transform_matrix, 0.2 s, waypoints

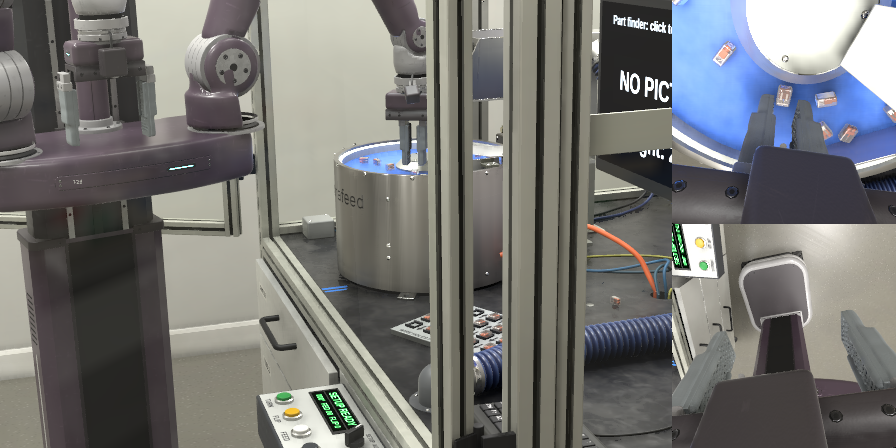R 336 -93 402, 0 0 -100, 0 -100 0, 94. L 83 550 236, 0 0 -100, 70 71 0, 18. Base. Camera 1789 -535 673, -85 46 -27, 48 88 -4
right matrix: 1.000 0.000 -0.001 0.336 0.000 -1.000 -0.001 -0.093 -0.001 0.001 -1.000 0.402; gripper: 0.094
left matrix: -0.711 0.703 -0.002 0.083 0.703 0.711 -0.004 0.550 -0.002 -0.005 -1.000 0.236; gripper: 0.018
base: 0.000 0.000 0.000

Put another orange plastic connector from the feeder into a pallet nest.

right matrix: 1.000 0.000 -0.001 0.336 0.000 -1.000 0.000 -0.093 -0.001 0.000 -1.000 0.402
left matrix: -0.710 0.704 -0.002 0.082 0.704 0.710 -0.004 0.550 -0.001 -0.005 -1.000 0.234
base: 0.000 0.000 -0.001
